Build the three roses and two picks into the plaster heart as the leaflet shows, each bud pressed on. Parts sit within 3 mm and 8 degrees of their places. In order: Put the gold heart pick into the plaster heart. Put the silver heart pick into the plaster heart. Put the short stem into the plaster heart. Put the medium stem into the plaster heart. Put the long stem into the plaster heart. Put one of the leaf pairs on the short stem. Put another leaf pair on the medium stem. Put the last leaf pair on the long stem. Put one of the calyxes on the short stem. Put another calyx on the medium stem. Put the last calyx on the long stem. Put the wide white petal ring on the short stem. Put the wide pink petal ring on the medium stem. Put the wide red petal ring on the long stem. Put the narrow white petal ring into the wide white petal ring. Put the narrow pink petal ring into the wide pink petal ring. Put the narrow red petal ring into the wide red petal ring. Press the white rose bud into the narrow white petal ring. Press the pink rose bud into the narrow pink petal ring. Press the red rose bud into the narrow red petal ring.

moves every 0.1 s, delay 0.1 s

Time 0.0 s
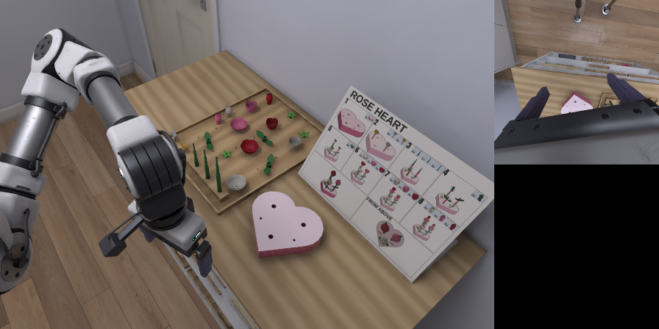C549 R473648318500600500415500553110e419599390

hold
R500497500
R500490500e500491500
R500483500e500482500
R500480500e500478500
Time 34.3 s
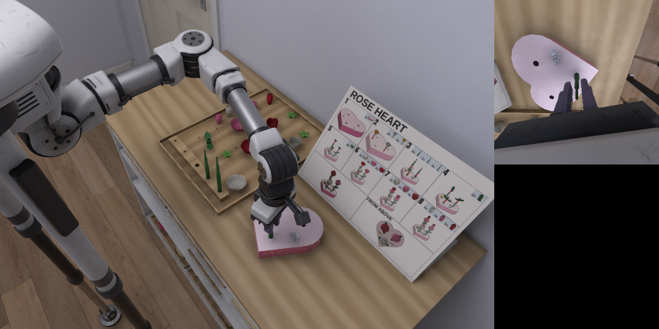C549 R518694360500600500439500421018e471624437

R493460510
R484466522e480486520
R475471532500500500506
R470477537
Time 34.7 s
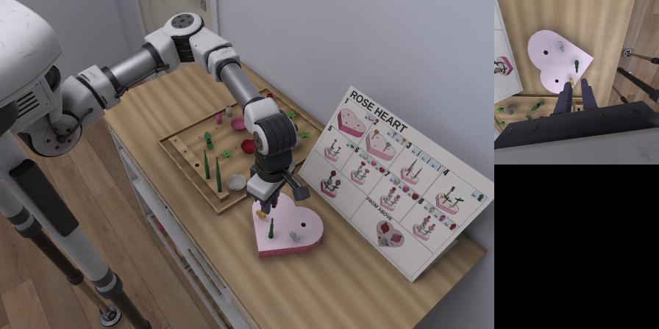C549 R514677364500600500439500421018e466616441

R468481538
R467486539
R466491540
R464494541
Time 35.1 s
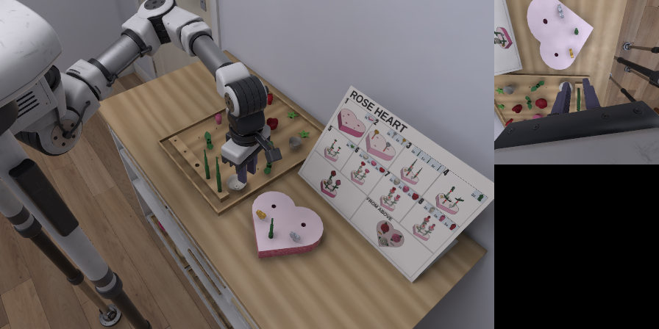C549 R501668380501600500439500421024e449612455

R463496540e447505526
R464501540e446510522
R466508539
R469516536
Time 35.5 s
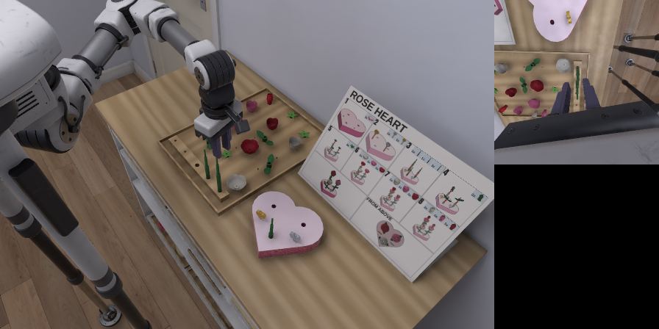C549 R486667397500600500439500421024e426614466

R473522530
R483522519
R492518509
R498511503
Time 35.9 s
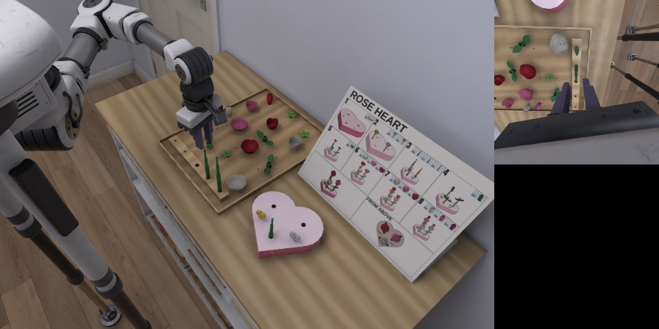C549 R474675409500600499439500421024e407620471

R499504501
hold
hold
R501507500
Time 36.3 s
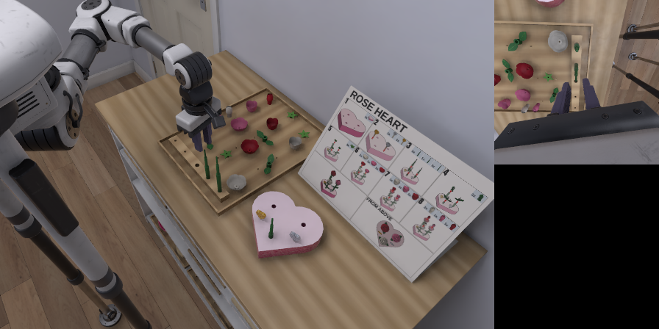C549 R474677410500600500439500421024e406621471

R502516500
R501524500
R501528501501500500500
R500530501
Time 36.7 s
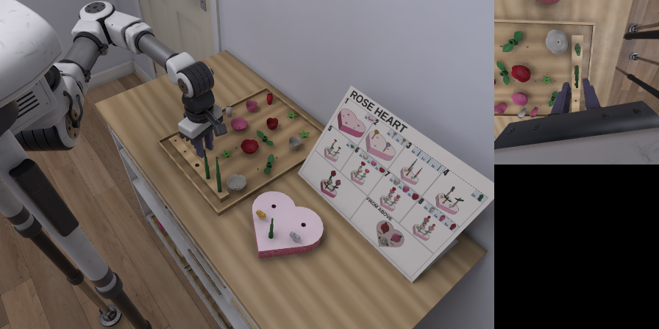C549 R474685411500600500439500421024e407624471

R500529500
R500523500
R500516500e501511501
R500508500e499508500
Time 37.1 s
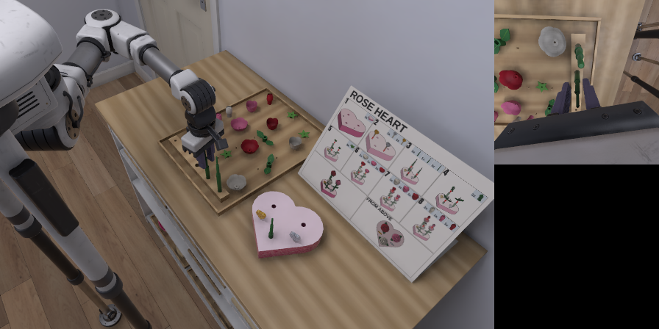C549 R474696411500600501439500421024e407629471

hold
hold
R500500500500500500476
hold
hold
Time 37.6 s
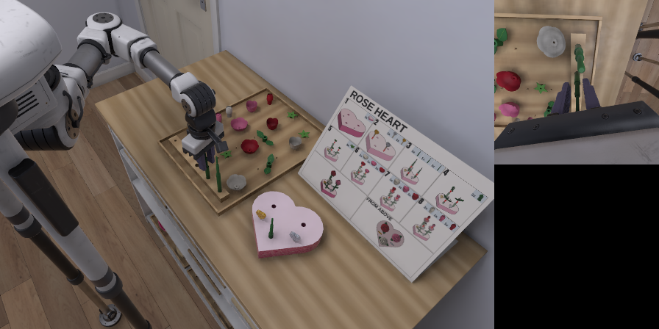C549 R474697411500600501439500421024e407631471

hold
hold
R500500500
hold
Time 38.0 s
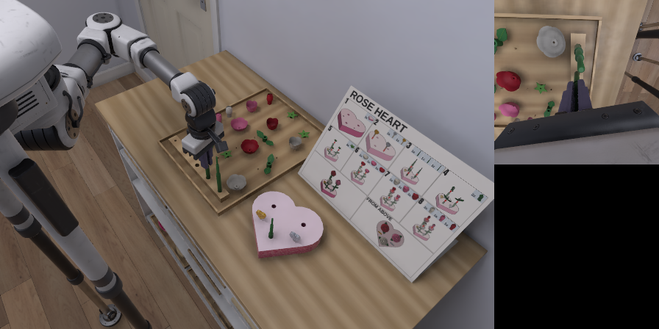C549 R474697411500600500439500421007e407631471

hold
R500489500
R501479500
R508472502
R518471504
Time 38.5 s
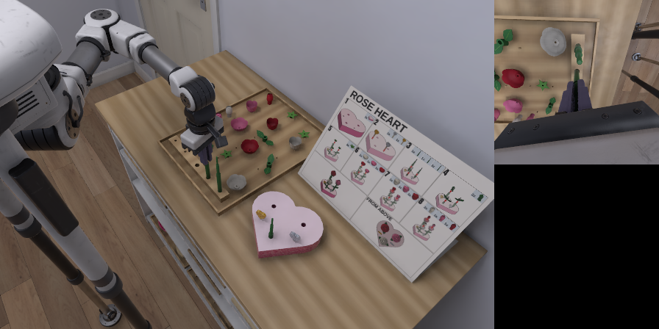C549 R475692411500600501439500421007e407629471

R533477500
R546485493
R551491481
R550495472
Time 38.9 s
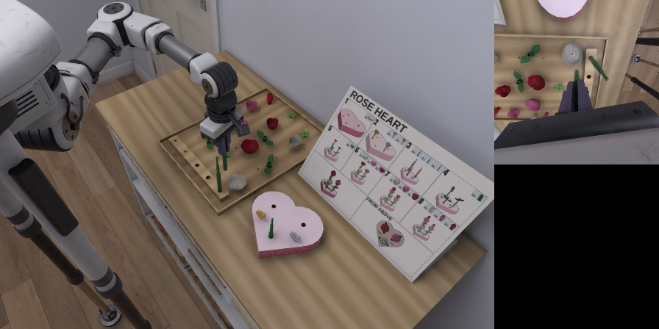C549 R490683409499600500439500421007e419624469

R548498466
R546499463e555503474
R544499461
R542499460
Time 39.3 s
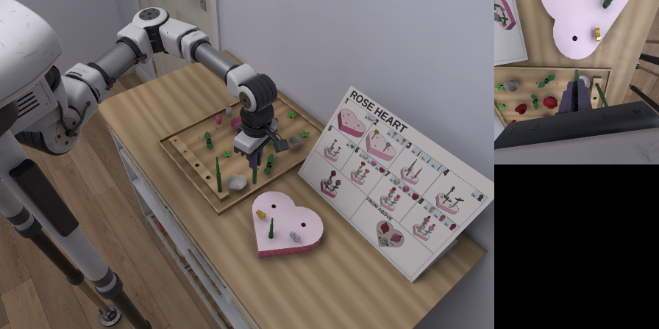C549 R510682395499600501439500421007e443623460

R542500460
R541502461
R540504463
R538506466
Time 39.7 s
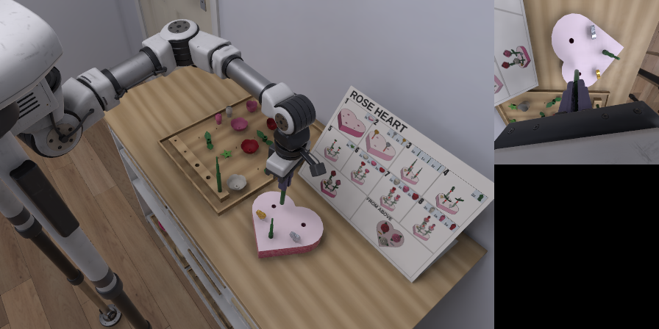C549 R528682378499600501439500421007e463623445

R529509475
R518510485
R508508494
R503503498
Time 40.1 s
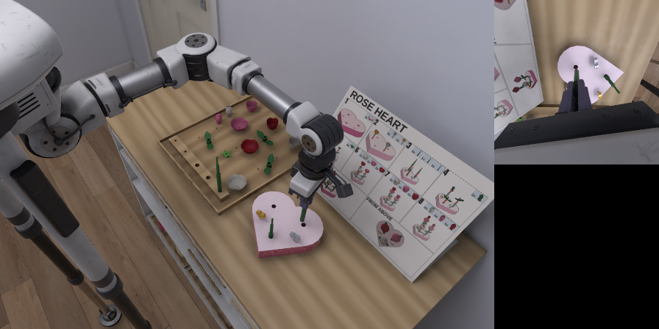C549 R538685369499600501439500421007e474624433

hold
R500500500
hold
R501502500
R502504499
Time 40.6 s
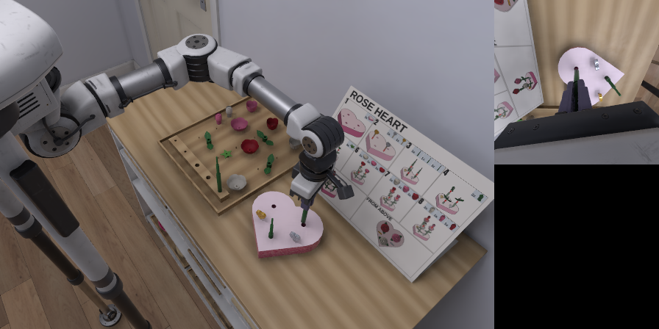C549 R539686369500600501439500421007e475625432

R502506498
R501506499
R500506500
R500506501
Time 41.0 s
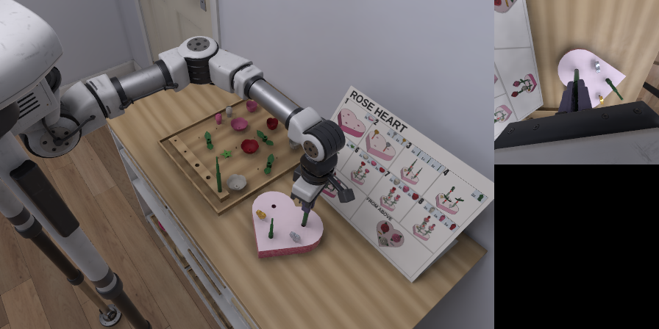C549 R540688368500600501439500421007e475626432

R500506500
R500505500
R500506500
R500506500
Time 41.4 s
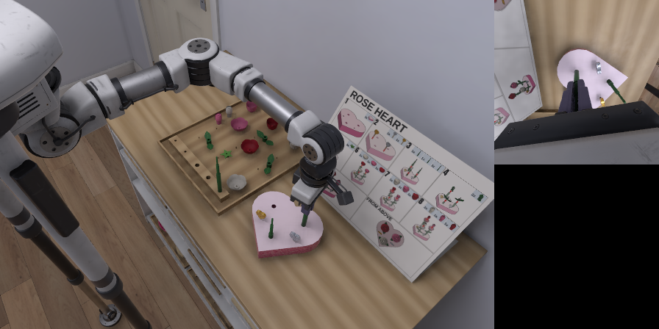C549 R539690368500600501439500421007e475627432

R500506500
R500505500
R500505500
R500506500
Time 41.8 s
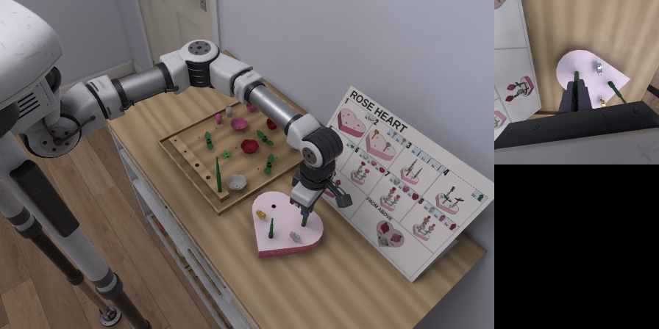C549 R539693368500600501439500421007e475628432

R500506500
R500505500
R500504500
R500503500500500500515
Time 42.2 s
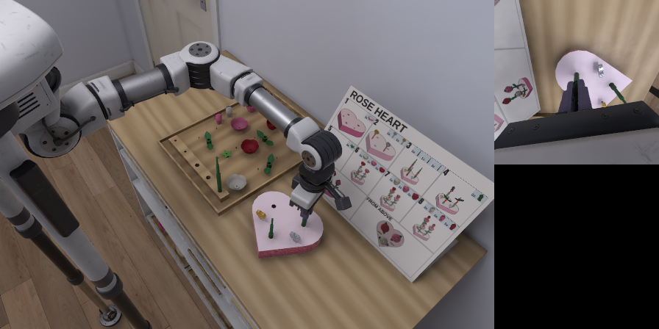C549 R539695368500600501439500421007e475629432

R500502500500500500511
hold
hold
hold
